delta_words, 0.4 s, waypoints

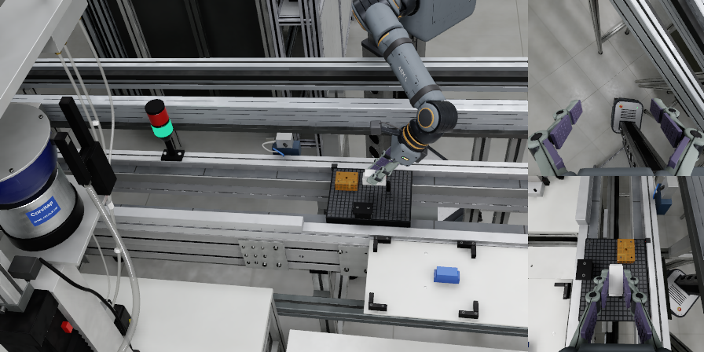R 94 1162 996, -56 82 10, 18 0 98, 21. L 810 1064 1577, 13 94 -32, -73 -13 -68, 106. Camera 1261, -11 75 66, 99 15 0

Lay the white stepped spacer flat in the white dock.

R right 7 down 2 near 41 ccw 24 close 10 L near 1
